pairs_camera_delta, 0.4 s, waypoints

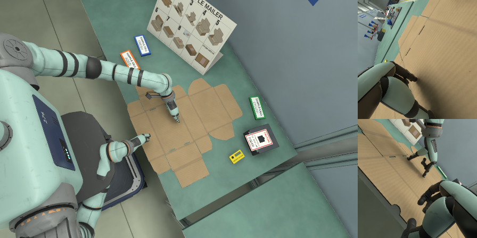R -168 106 952, 3 24 97, 85 -52 10, 18, tips 14 18 90, 14 60 91, 5 36 63. L -24 -24 1028, 7 23 97, -50 -83 24, 54, tips 12 8 104, 12 -82 106, 5 -36 58. Base. Camera 971, 12 -33 -94

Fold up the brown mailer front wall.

R: position x=+4 y=+2 z=+8 rotation rx=+0.0 ry=-0.1 rz=+0.0 grip=-1 thumb thumb_x=+0 thumb_y=+0 thumb_z=+0 index index_x=+0 index_y=+0 index_z=+0 middle middle_x=+0 middle_y=+0 middle_z=+0 | L: position x=-1 y=+1 z=+11 rotation rx=-0.3 ry=-0.1 rz=+0.0 grip=-15 thumb thumb_x=+1 thumb_y=-8 thumb_z=+2 index index_x=+1 index_y=+5 index_z=+1 middle middle_x=+0 middle_y=+0 middle_z=-4 | base forward=+0 left=+0 turn_left=+0.0
